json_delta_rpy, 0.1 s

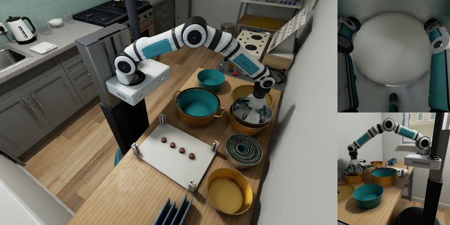R 655 323 83, 0 0 -100, 16 99 0, 156, tips 0 -89 145, 82 -27 148, 50 68 149, -50 68 149, -82 -28 149. Base. Camera 706 -472 835, -43 52 -74, 79 61 -3

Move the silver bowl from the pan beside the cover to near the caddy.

{"arm": {"position": {"x": 0.0, "y": -0.2, "z": 5.9}, "grip": 1.00}}
